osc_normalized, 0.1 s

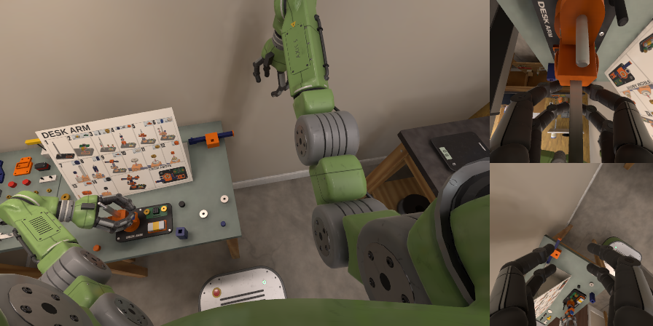R 653 -201 336, 14 9 -99, -84 -52 -16, 49, tips 19 -33 146, 18 32 147, -18 33 147, -18 -34 147. L 393 300 125, 0 -80 -60, 100 -1 0, 27, tips 18 22 146, 18 -21 146, -18 -10 143, -18 11 143. Base. Camera 98 -12 858, 48 -9 -87, -19 -98 0

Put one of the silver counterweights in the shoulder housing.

[0.000, 0.000, 0.000, 0.000, 0.000, 0.000, 0.21, 0.000, 0.000, 0.000, 0.000, 0.000, 0.000, 0.000, 0.000, 0.000, 0.000, 0.000, 0.000, 0.010, 0.003, 0.055, 0.016, 0.049, 0.014, 0.18, 0.006, 0.008, 0.006, 0.000, -0.013, 0.006, 0.000, -0.025, 0.009, 0.000, 0.024, 0.009, 0.000, 0.000, 0.000]
